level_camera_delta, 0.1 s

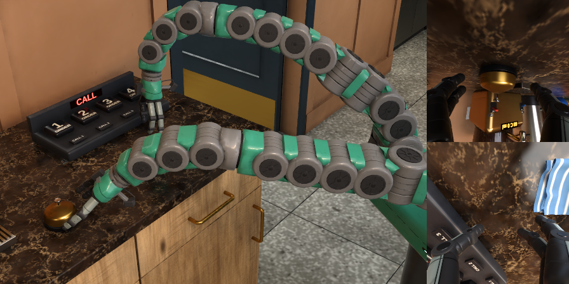R -210 854 1489, -13 99 -7, 47 0 -89, 72, tips 0 -33 146, 12 71 147, -12 41 146. L -348 863 1092, -76 64 7, -9 0 -100, 112, tips 0 65 146, 12 -64 147, -12 -64 147. Camera 907, -1 53 85, 100 1 0

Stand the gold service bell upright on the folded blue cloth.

R496485481498501504525t500474500i500488500m500517500 L518484499i500500500m500500500
